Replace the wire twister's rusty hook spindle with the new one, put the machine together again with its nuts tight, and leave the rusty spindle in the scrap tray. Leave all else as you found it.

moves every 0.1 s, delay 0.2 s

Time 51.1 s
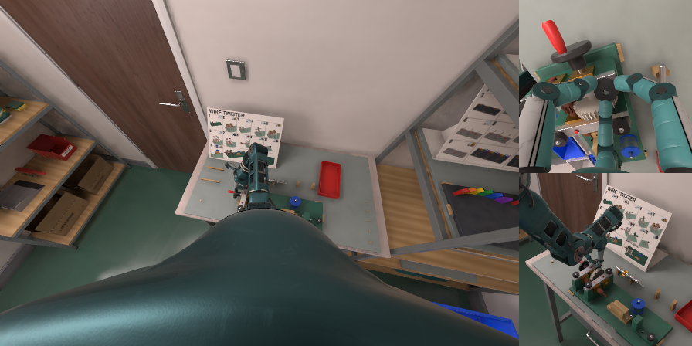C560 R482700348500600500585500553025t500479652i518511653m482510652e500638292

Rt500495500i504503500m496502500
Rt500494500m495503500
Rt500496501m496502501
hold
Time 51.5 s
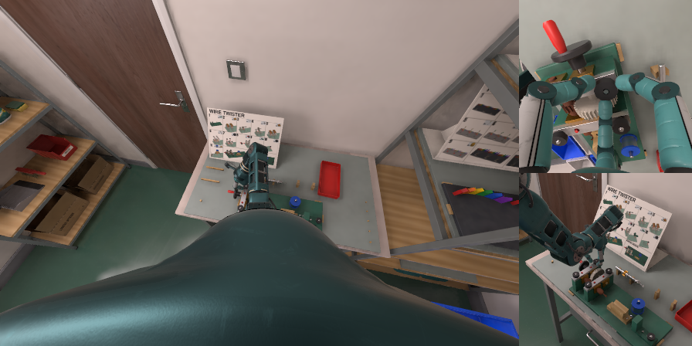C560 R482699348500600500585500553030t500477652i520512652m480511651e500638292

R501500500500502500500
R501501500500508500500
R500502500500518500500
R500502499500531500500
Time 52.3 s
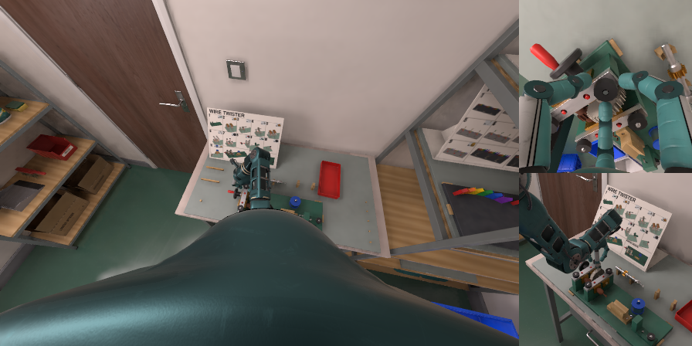C560 R482700348501600499599500512038t500473653i523513652m476514652e501642285

R499500500500544500500
R499500499501544500500
R500500499501544499500
R500500500500544499500
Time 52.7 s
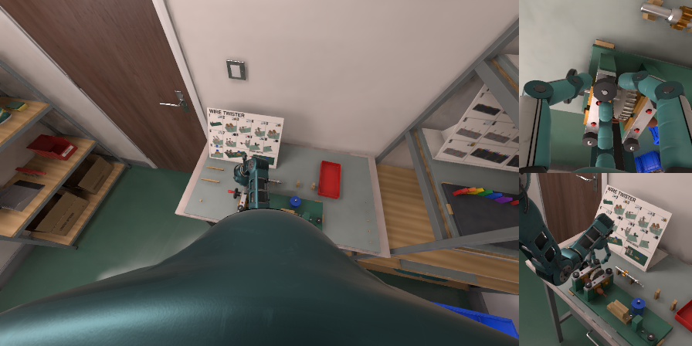C560 R482700349500600499586499448038t500473653i523513652m476514652e500646274

R499500500501537500500
R499500500501520500500
hold
hold
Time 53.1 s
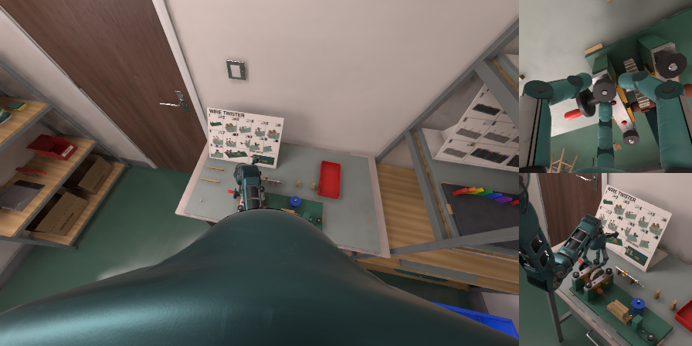C560 R482700349500600500539500408038t500473653i523513652m476514652e499648267

Rt500505500i496498500m504498500
Rt500506500m508495500
Rt500506500i496497500m504498500
Rt500506500i496497500m504497500
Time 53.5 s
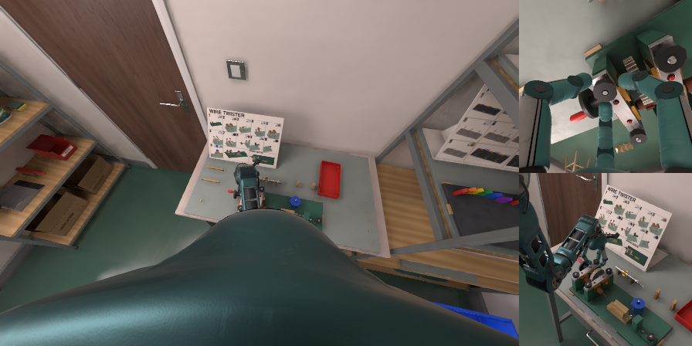C560 R482700349501600500534500406036t500474653i523513652m477513652e499648267

Rt500501500i496497500m503498500
R500500500t500505498i495497498m505497498
Rt500518491i478488487m522488487
Rt500530483i466481474m534481474
R500500500500495500500t500527484i469482476m531482476
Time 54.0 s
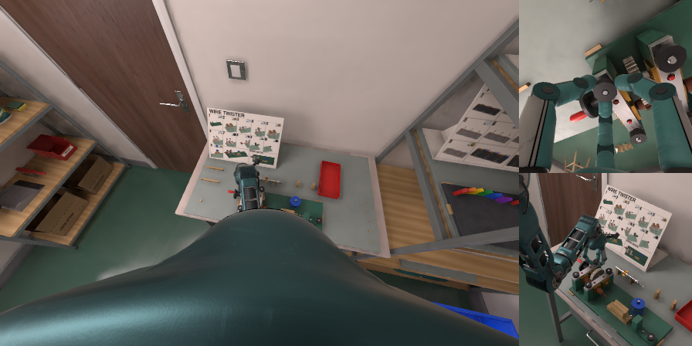C560 R482700349501600500535500406026t500478653i519511653m482510653e499648267

R500499499500480500500t500521489i475486484m525485483
R500499499500468500500t500521489m526485483
R500499499500464501500t500525486i471483479m530482478
R500499499499463501500t500528483i467481475m534480473
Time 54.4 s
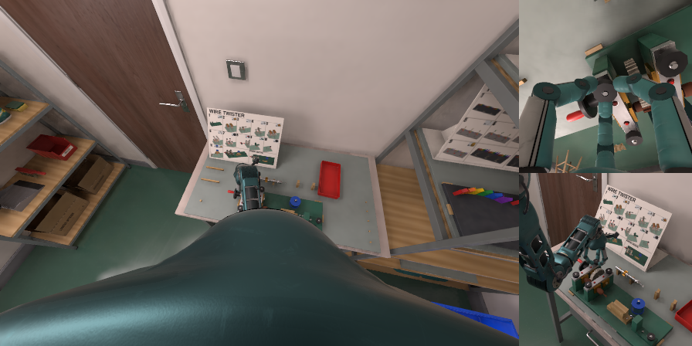C560 R482700348501600500546500411022t500481652i517510651m483510652e499648267

R500499499499463500500t500525485i470483478m531482477
R500499499500463500500t500528483i467481475m534480473
R500499498500463500500t500525486i470483479m531482477
R501499498500463500500t500522488i473484482m529483480
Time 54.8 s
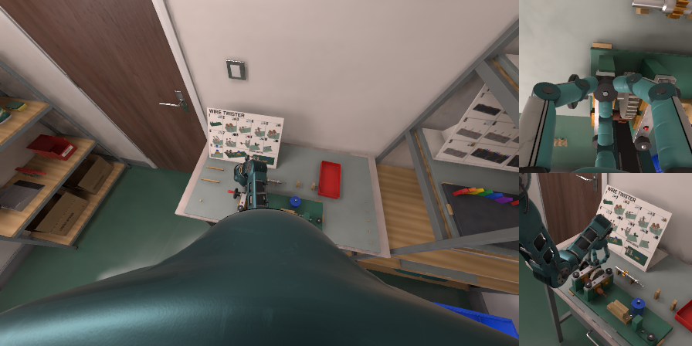C560 R482700348500600500586499448022t500481652i517510651m483510652e500646273

R501499498499463500500t500525486i469482478m532481476
R500499499499463500500t500528483i466481474m535480472
R500499499499463500500t500531480i463479469m538478467
R501498499500467500500t500530481i464480471m537479469
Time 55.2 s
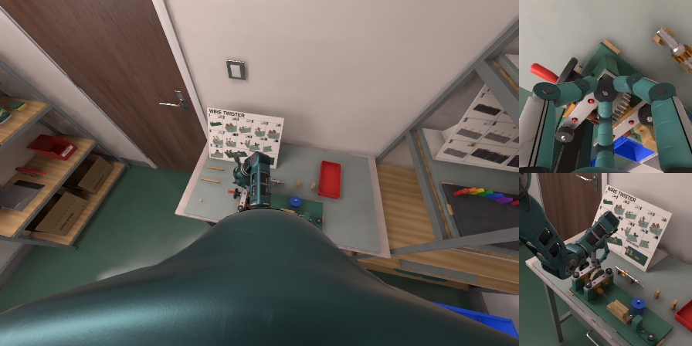C560 R482700348500600500600500501022t500481652i517510652m483510652e501643282

R501497499500475500500t500524486i470483479m531482477
R501497499499484500500t500525486i470483478m532481476
R501497499499492500500t500528483i466481474m535480472
R501497499500498500500t500531480i463479469m538478467
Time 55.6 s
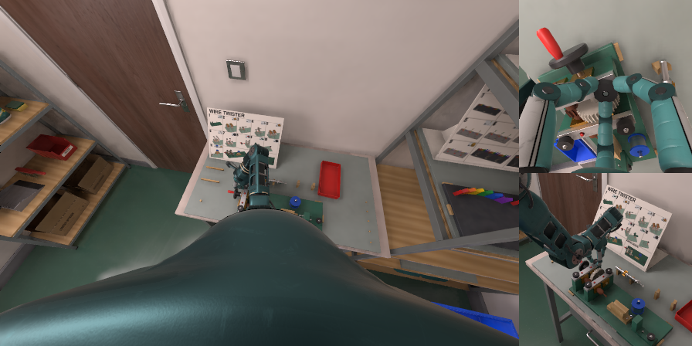C560 R482700348500600500588500547021t500481652i517510651m483510652e500639290

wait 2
Rt500520490i476486485m525485484
Rt500503499i495497498m505497498
Rt500499500i501500500m499500500
Rt500499500
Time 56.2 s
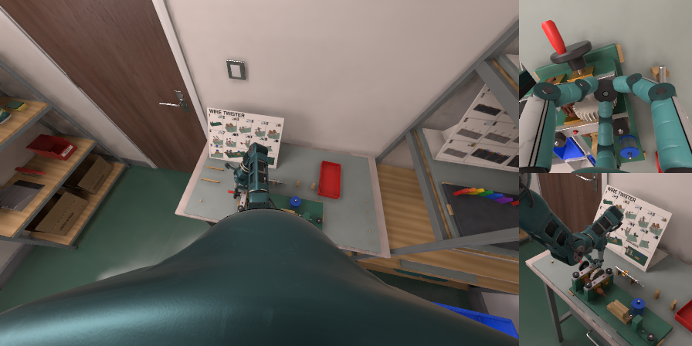C560 R482700348500600500584500554021t500481652i517510651m483510652e500638292

Rt500499499i501500499m499501499
Rt500498499i501500499m498501499
Rt500495500i503502500m495503500
R500500500t500494500i504502500
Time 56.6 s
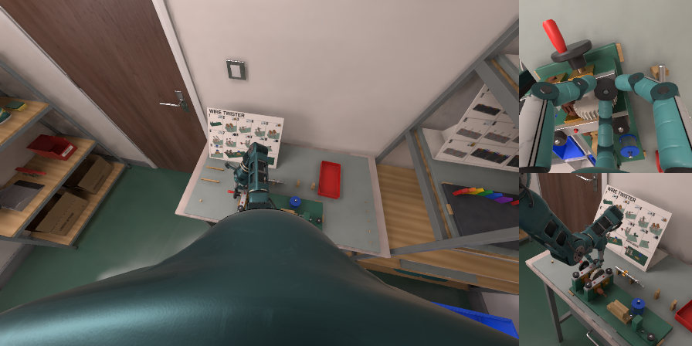C560 R482699348500600500585500553027t500478652i520511652m481511652e500638292

Rt500496500
Rt500499500
R500500500500503500500
R500501500500509500500
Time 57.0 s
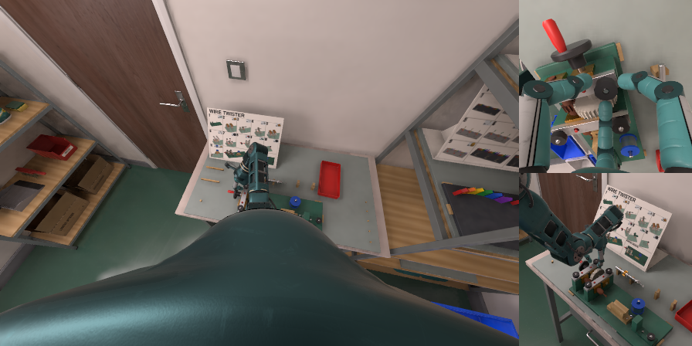C560 R482699348500600500585500553037t500473652i523513652m477513652e500638292

R500501500500518500500
R500501500500531500500
R500500500501540500500
R500500499501544500500
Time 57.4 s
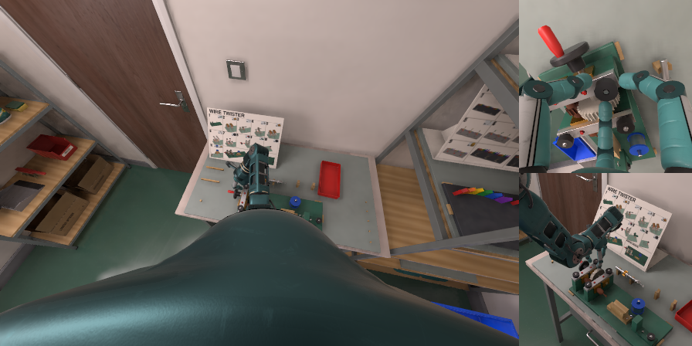C560 R482700348500600499591500541038t500473652i524514652m477514652e500639290

R500500499500544500500
R500500499500544500500
R500500500501544499500
R500500500501544499500
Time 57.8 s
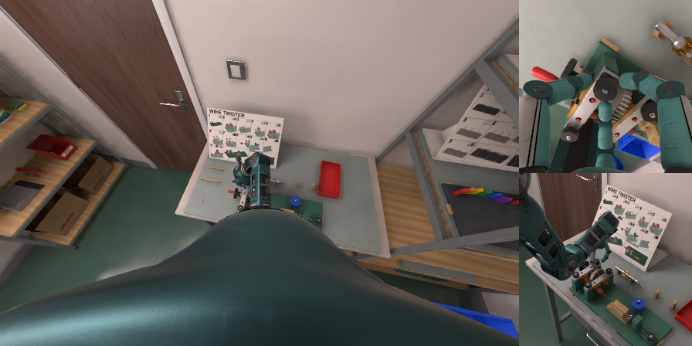C560 R482700348500600499598500479038t500473652i524514652m477514652e501644279

R499500499500544500500
R499500499500544500500
R499500500501537500500
R499500501501520500500
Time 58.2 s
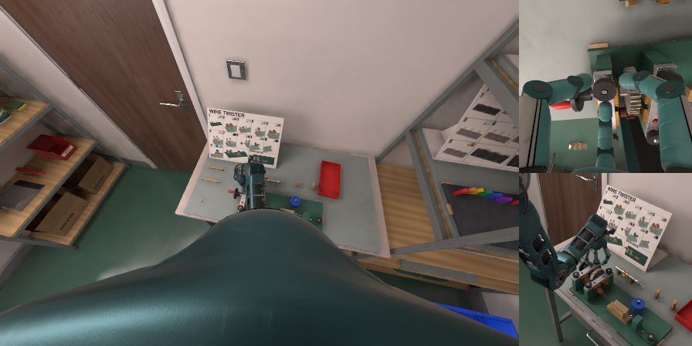C560 R482700348500600499564499423038t500473652i524514652m476514652e499647270

hold
hold
Rt500503500i497498500m504498500
R500500499500500500500t500509500i492495500m508495500
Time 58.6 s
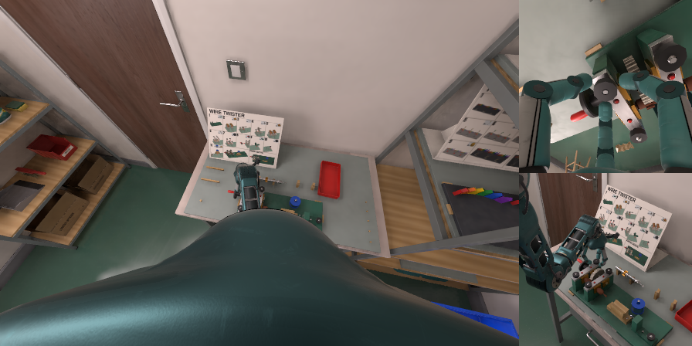C560 R482700349500600500534500406038t500473652i524514652m477514652e499648267

Rt500505498i492496497m508495497
Rt500500501i500500501m501500500
Rt500505498i494496497m507496497
Rt500520491i477487487m523487487
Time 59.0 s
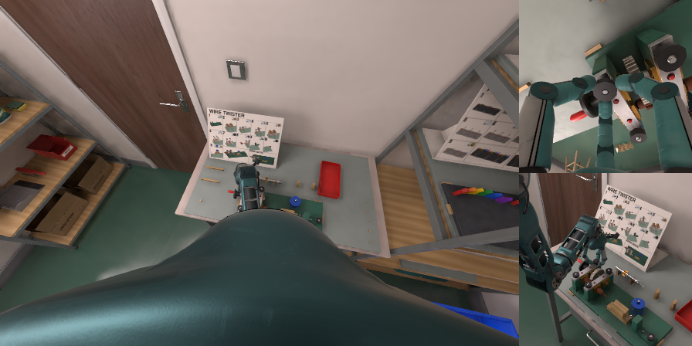C560 R482700349500600500534500406026t500478652i519511652m482510652e499648267

Rt500532481i463479471m537479471
Rt500535477i460477465m540477464
R500499501500494500500m539478465
R500499501500480500500i462478466
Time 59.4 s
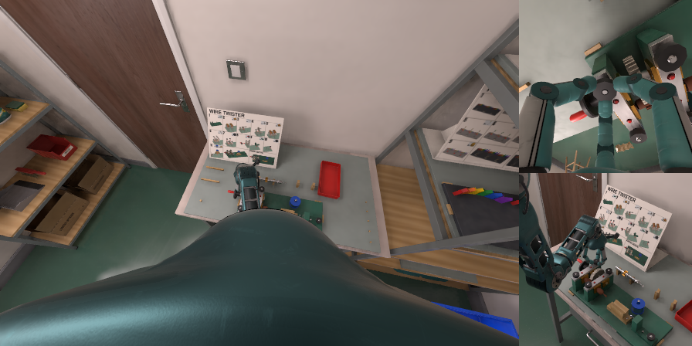C560 R482700348500600500534500406022t500480652i517510651m484509651e499648267

R500499500500468500500
R500500501500464500500
R500500501500463500500
R500499500500463500500
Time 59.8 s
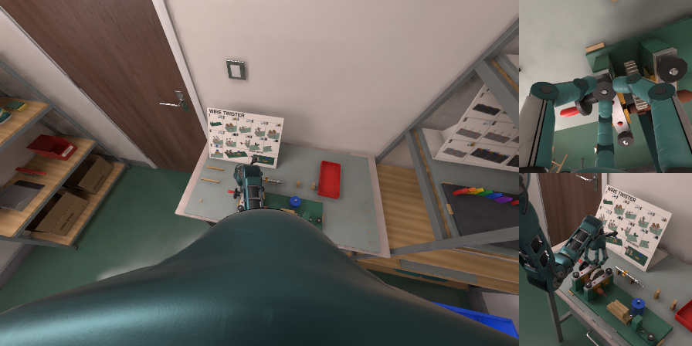C560 R482700348501600500558500418021t500480651i516509651m485509651e499647268

R500500500499463500500
R500500500499463500500
R499500500499463500500
R499500500499464500500
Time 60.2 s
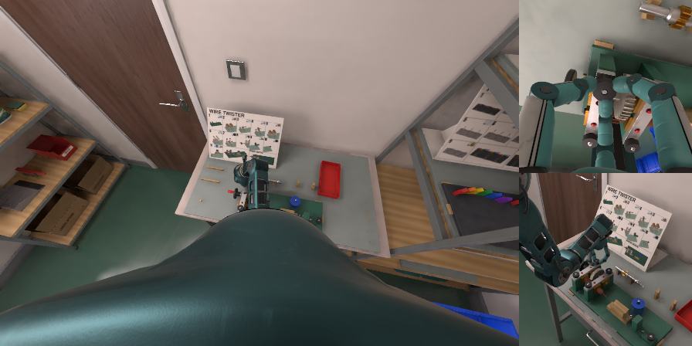C560 R482700348501600500592500461021t500480651i516509651m485509651e500646275

R499500500499464500500
R499500499500463500500
R499499499500466500500
R499498500499474500500
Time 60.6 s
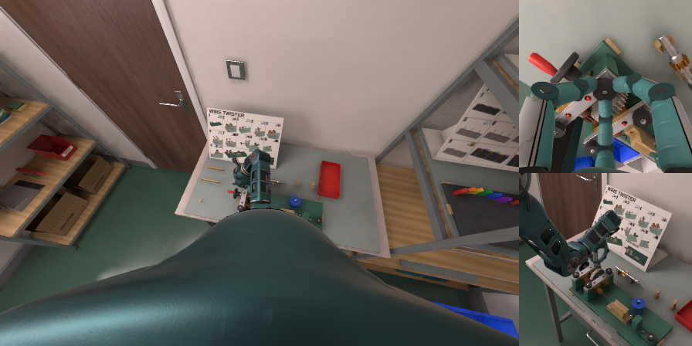C560 R482700348500600500599500514021t500480651i516509651m485509651e500642285

R499498500499483500500
hold
R499498499500498499500
hold
